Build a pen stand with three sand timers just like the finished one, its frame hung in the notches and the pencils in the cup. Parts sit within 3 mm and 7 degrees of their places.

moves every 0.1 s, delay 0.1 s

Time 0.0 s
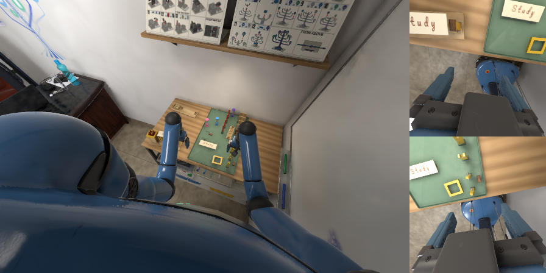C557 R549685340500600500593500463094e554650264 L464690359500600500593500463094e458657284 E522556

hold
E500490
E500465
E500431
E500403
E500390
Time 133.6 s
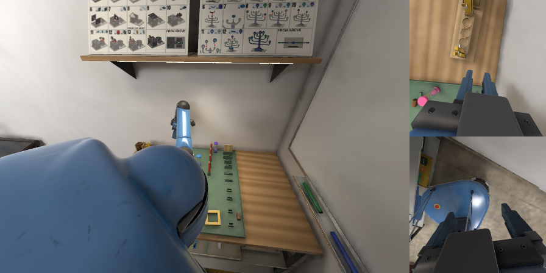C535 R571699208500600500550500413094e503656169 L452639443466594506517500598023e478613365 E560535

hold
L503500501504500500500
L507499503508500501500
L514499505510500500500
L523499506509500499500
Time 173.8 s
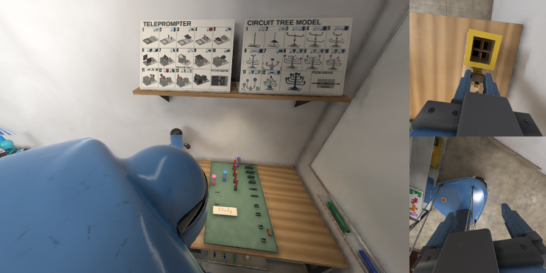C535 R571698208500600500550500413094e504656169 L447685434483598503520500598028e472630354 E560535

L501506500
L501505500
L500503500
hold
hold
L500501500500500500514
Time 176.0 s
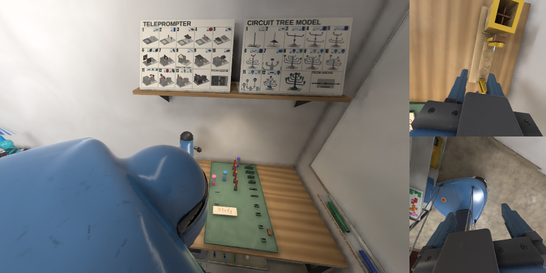C535 R571698208500600500550500413094e504656169 L471677417484597516518487598041e484650334 E560535

L543509469506499497500
L543509468504499497500
L543509468502499496500
L543509468501499496500
L542509468500500496500
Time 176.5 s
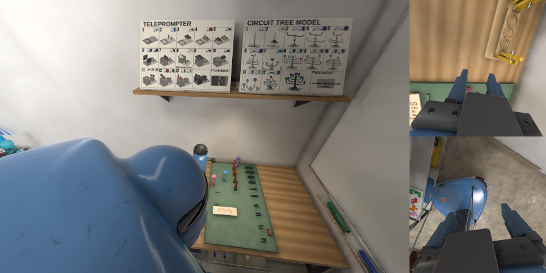C535 R571699208500600500550500413094e504656169 L495682400489597523515479597041e491660315 E560535

L542508468499500495500
L543508468499499495500
L543508467499499495500
L543509467498500495500
L543509467498500495500
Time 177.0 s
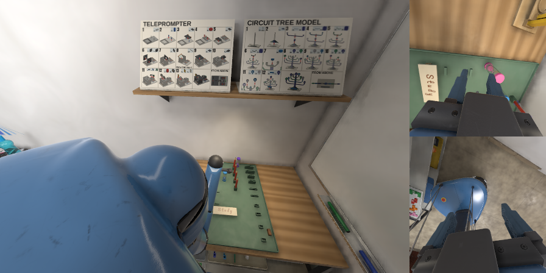C535 R571699208500600500550500413094e504656169 L518686382497598521512479597041e493664302 E560535

L542508468498499495500
L542508468498499495500
L543508468498500495500
L543508467498500495500
L543508467497500495500
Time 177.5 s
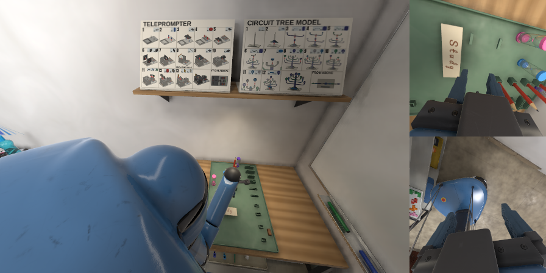C535 R571698208500600500550500413094e504656169 L541691363505598518510481598041e494665294 E560535

L543508467497499495500
L542508467496499497500
L542508467494500498500
L542508467494500499500
L542508467494499501500
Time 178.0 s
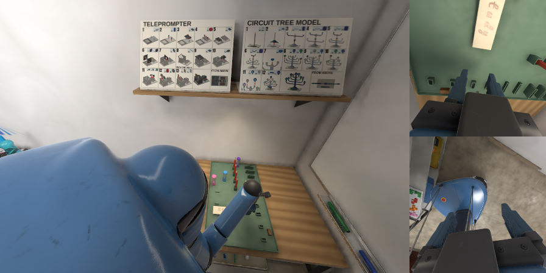C535 R571698208500600500550500413094e504656169 L564695345509599511508489599041e499664293 E560535

L542508467494499502500
L540509468495499503500
L537513469495499504500
L529515475495499504500
L518515485497499503500
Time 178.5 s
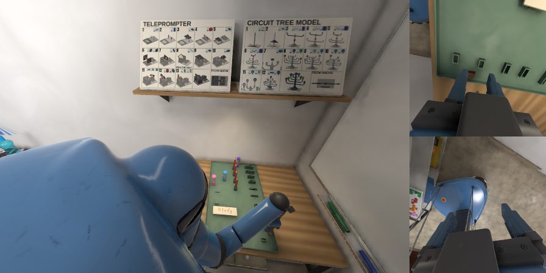C535 R571699208500600500550500413094e504656169 L584702328502600501506499600041e512661295 E560535

L510511493499500502500
L504505498
hold
hold
L499507499499500500500
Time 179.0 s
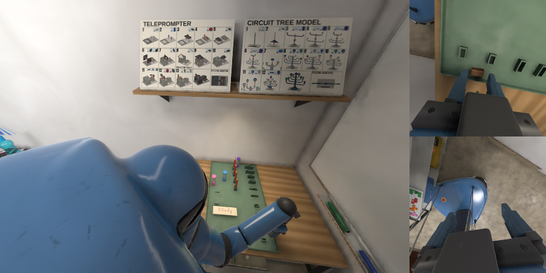C535 R571698208500600500550500413094e504656169 L587705326500600501506499600041e514661295 E560535

L499514499499499500500
L500514500
L500510500
L500506500
hold
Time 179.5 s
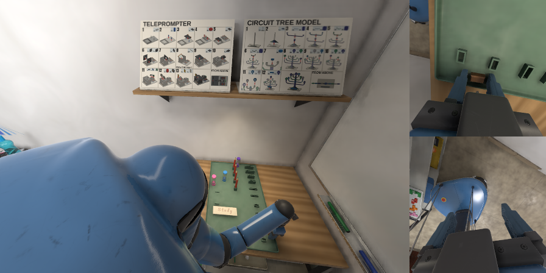C535 R571698208500600500550500413094e504656169 L586711326500600500505500600041e514661295 E560535

hold
L500499500500500499460
hold
L500500500500500500500
hold
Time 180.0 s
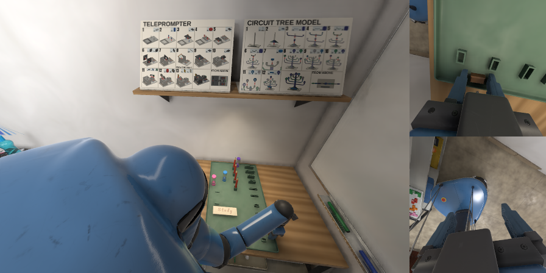C535 R571698208500600500550500413094e504656169 L586711326500600500505500600038e513661295 E560535

hold
hold
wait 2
L500491500
L499482501
L492478508501500499500
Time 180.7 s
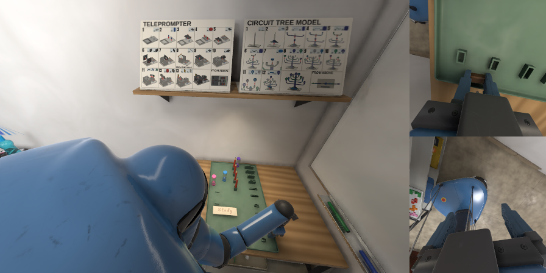C535 R571698208500600500550500413094e504656169 L586708326501600500505500600028e513661295 E560535

L484478517501501497500
L475480526502501496500
L468484533504501495500
L465487537505501496500
L465488538505502497500
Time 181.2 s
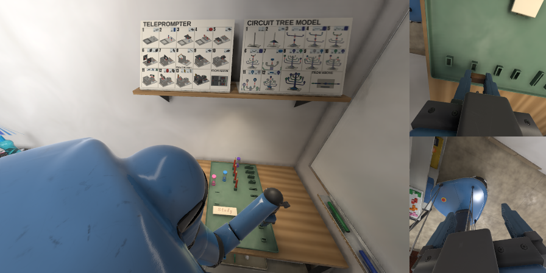C535 R571699208500600500550500413094e504656169 L574698339508600504506495600028e504663296 E560535

L465489537505502498500
L464490537505501498500
L464490538505501499500
L463489538505501500500
L463489538505501501500
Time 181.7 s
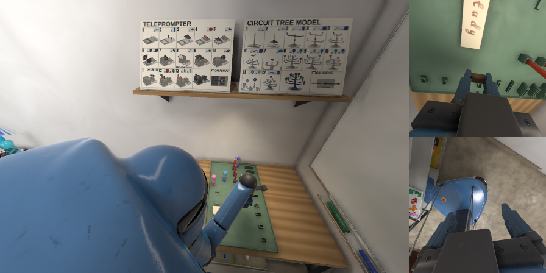C535 R571699208500600500550500413094e504656169 L555692360513598512509486599028e498664297 E560535

L463490537504501502500
L463489537503501503500
L463489537502501503500
L463490537502501503500
L463490537502501503500
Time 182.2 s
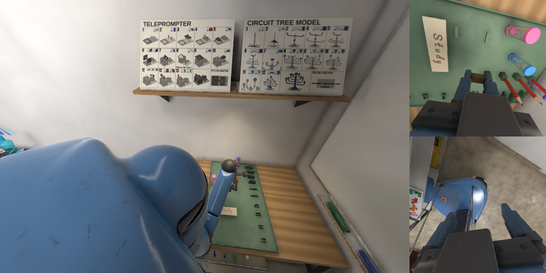C535 R571699208500600500550500413094e504656169 L534686380510598518512481598028e497662306 E560535

L463489537502502503500
L463489537501502503500
L463490537501501503500
L463491537501501503500
L463491536501501503500
